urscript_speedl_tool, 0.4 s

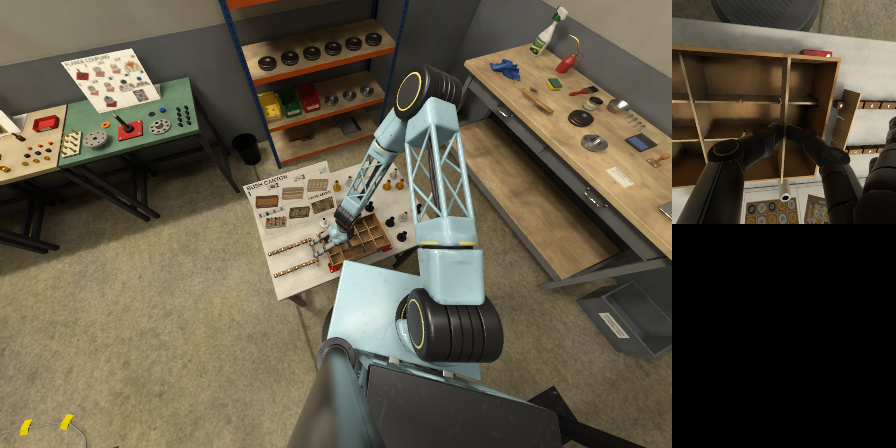R 10 1049 390, -13 99 -4, -92 -13 -37, 0, tips 0 -11 175, 30 128 153, 0 8 177, -30 126 155. Base. Head 13 65. Camera 1137, 0 90 43, 100 0 0

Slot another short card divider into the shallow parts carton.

speedl(in_tool([0.005, -0.007, 0.054, 0.00, 0.00, 0.00]), a=5)
rq_move(255)
set_thumb([0.000, 0.000, 0.000])
set_index([0.000, 0.000, 0.000])
set_middle([0.000, 0.000, 0.000])
set_ring([0.000, 0.000, 0.000])
set_base([0.000, 0.000, 0.000])
set_head([0.00, 0.00])
